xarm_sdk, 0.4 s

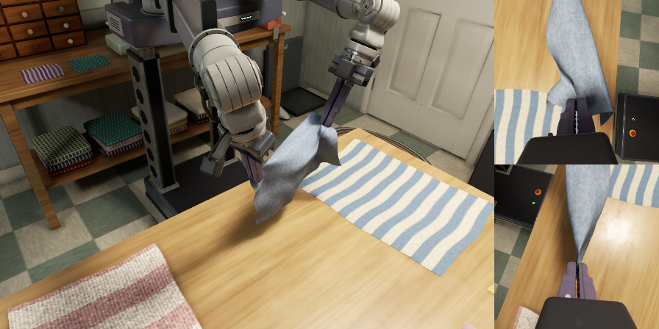R 771 -379 1001, -22 35 -91, 96 25 -14, 2. L 715 -133 1001, -4 -41 -91, -97 -20 14, 2. Camera 1182 -717 1417, -63 49 -60, 61 79 1
right.set_servo_cartesian([770.5, -379.0, 1000.8, -171.4, -23.1, 101.1])
right.set_gripper_position(22)
left.set_servo_cartesian([715.2, -132.9, 1000.8, 171.6, -22.8, -75.2])
left.set_gripper_position(24)

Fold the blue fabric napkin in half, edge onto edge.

right.set_servo_cartesian([742.9, -386.3, 996.8, -172.4, -21.1, 101.5])
right.set_gripper_position(0)
left.set_servo_cartesian([687.6, -139.4, 996.5, 172.7, -20.8, -75.6])
left.set_gripper_position(58)
